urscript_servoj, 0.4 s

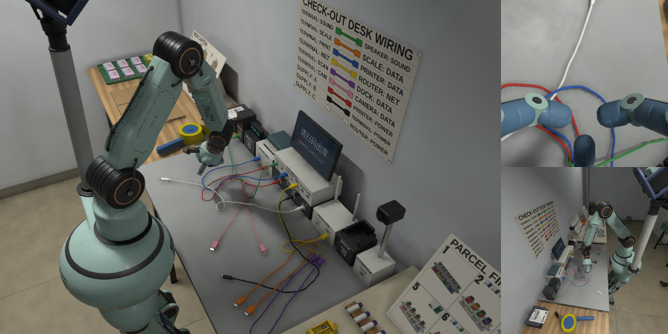R joints -18 32 126 -116 -32 94, 336 244 116, -12 49 -87, 72 64 26, 24, tips 0 -20 133, 17 10 133, -17 10 133. Torso joints 322. Base. Camera -78 -919 1112, 36 68 -63, 88 -47 0
servoj([-0.3176, 0.5608, 2.2058, -2.0236, -0.5633, 1.6351])
rq_move(212)
set_thumb([0.000, -0.020, 0.133])
set_index([0.017, 0.010, 0.133])
set_middle([-0.017, 0.010, 0.133])
set_torso([0.322])
set_base([0.000, 0.000, 0.0000])

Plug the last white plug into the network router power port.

servoj([-0.4343, 0.6235, 2.1210, -2.2109, -0.6242, 1.6420])
rq_move(213)
